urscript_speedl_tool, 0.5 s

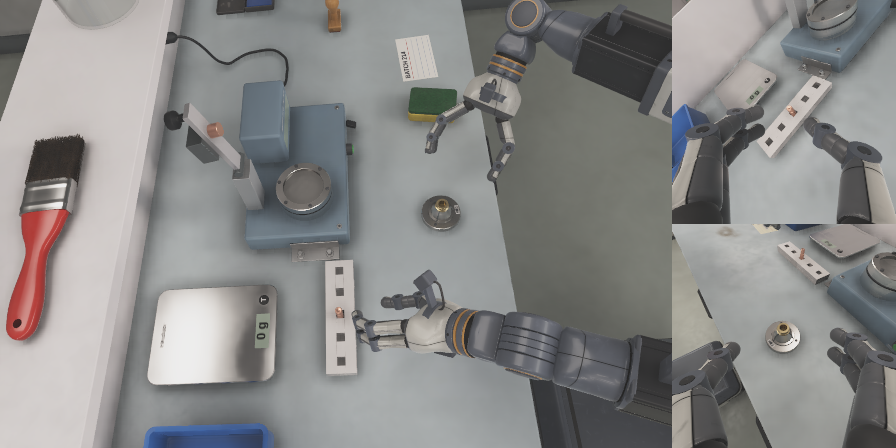R 142 786 523, -43 64 -64, -86 -8 51, 98, tips 0 -58 146, 12 58 147, -12 57 146. L -18 767 244, -72 58 37, 66 43 62, 43, tips 0 30 145, 12 -30 146, -12 -29 147. Camera 889, -9 88 46, 99 10 0

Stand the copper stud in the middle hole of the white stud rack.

speedl(in_tool([0.013, 0.002, -0.037, 0.00, 0.00, 0.00]), a=5) # right
rq_move(56) # right
set_thumb([0.000, 0.000, 0.000]) # right
set_index([0.000, 0.000, 0.000]) # right
set_middle([0.000, 0.000, 0.000]) # right
speedl(in_tool([0.012, -0.007, -0.035, 0.00, 0.00, 0.00]), a=5) # left
rq_move(169) # left
set_thumb([0.000, 0.000, 0.000]) # left
set_index([0.000, 0.000, 0.000]) # left
set_middle([0.000, 0.000, 0.000]) # left
